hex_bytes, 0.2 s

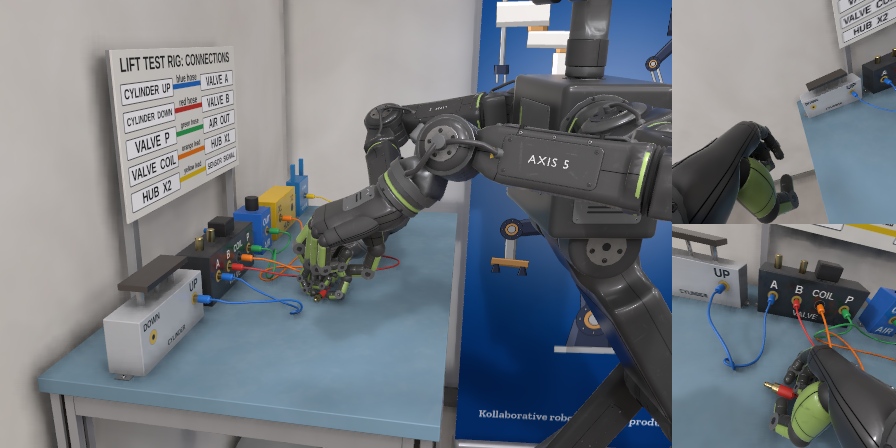R -31 491 1117, -19 91 -38, -90 0 43, 9, tips 18 30 106, 18 64 108, 6 44 74, -10 41 66, -21 39 60. L -3 286 721, -13 97 21, 99 14 -1, 12, tips 17 -28 106, 17 -66 108, 7 -44 74, -10 -40 66, -21 -39 60. Base. Camera 487, 0 29 96, 100 0 0

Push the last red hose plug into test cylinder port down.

802804803800800800F8B7FA8487F58037BE7F8800800800800800800800800800800800800800800800E0F800800800800800800800800800800800800800800800800800800
